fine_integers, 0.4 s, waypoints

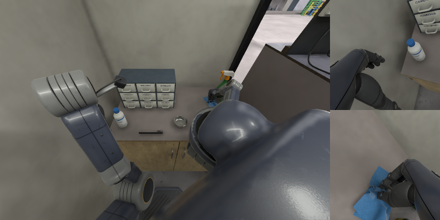R 283 -761 16, -3 -3 -100, 89 -45 -1, 0, tips 16 39 125, 21 52 126, 5 50 127, -13 47 121, -28 49 109. L 423 -61 281, 0 0 -100, -100 0 0, 96, tips 15 12 123, 21 -106 124, 4 -106 125, -13 -107 122, -28 -104 102. Head -45 48. Camera 87 -58 612, 47 -47 -74, -71 -71 0
28311,-76081,1598,26624,16440,-580,0,1573,3878,12548,2105,5222,12601,455,4973,12656,-1278,4671,12143,-2765,4934,10944,42325,-6098,28143,22215,-22212,-43,9600,1503,1198,12309,2111,-10566,12424,401,-10619,12530,-1255,-10690,12154,-2815,-10436,10223,-7840,8389

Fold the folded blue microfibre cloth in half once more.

28414,-75934,2542,26674,16485,-553,0,1864,7194,11038,1902,3528,11799,533,3874,12054,-1283,4683,12108,-2755,4930,10945,42369,-6141,28141,22219,-22209,-30,9600,1503,1198,12309,2111,-10566,12424,401,-10619,12530,-1255,-10690,12154,-2815,-10436,10223,-7842,8389
